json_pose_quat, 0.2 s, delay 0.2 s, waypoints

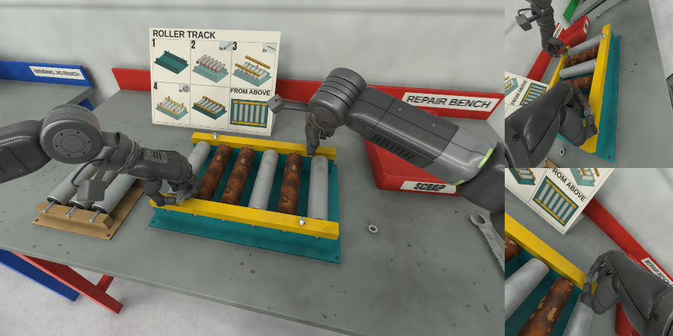R 635 -20 70, 0 -1 -100, 100 6 0, 4, tips 18 32 106, 18 59 108, 7 43 65, -10 41 58, -21 40 52. L 421 237 69, 0 0 -100, -55 84 0, 4, tips 18 -33 106, 18 -59 109, 6 -44 65, -10 -40 58, -21 -39 53. Base. Camera 160 19 460, 69 16 -71, 20 -98 -3
{"right": {"position": [0.635, -0.020, 0.070], "rotation": [0.002, 0.687, 0.726, -0.002], "gripper": 0.004, "thumb": [0.018, 0.032, 0.106], "index": [0.018, 0.059, 0.108], "middle": [0.007, 0.043, 0.065], "ring": [-0.010, 0.041, 0.058], "little": [-0.021, 0.040, 0.052]}, "left": {"position": [0.421, 0.237, 0.069], "rotation": [0.001, -0.284, 0.959, 0.001], "gripper": 0.004, "thumb": [0.018, -0.033, 0.106], "index": [0.018, -0.059, 0.109], "middle": [0.006, -0.044, 0.065], "ring": [-0.010, -0.040, 0.058], "little": [-0.021, -0.039, 0.053]}, "base": [0.000, 0.000, 0.000]}

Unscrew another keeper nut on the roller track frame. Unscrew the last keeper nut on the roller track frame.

{"right": {"position": [0.637, -0.022, 0.070], "rotation": [-0.001, 0.481, 0.877, 0.000], "gripper": 0.000, "thumb": [0.018, 0.037, 0.104], "index": [0.019, 0.055, 0.105], "middle": [0.007, 0.044, 0.063], "ring": [-0.010, 0.042, 0.057]}, "left": {"position": [0.421, 0.238, 0.069], "rotation": [-0.001, -0.518, 0.855, 0.000], "gripper": 0.000, "thumb": [0.018, -0.037, 0.104], "index": [0.019, -0.052, 0.105], "middle": [0.006, -0.044, 0.063], "ring": [-0.010, -0.040, 0.057], "little": [-0.020, -0.040, 0.053]}}
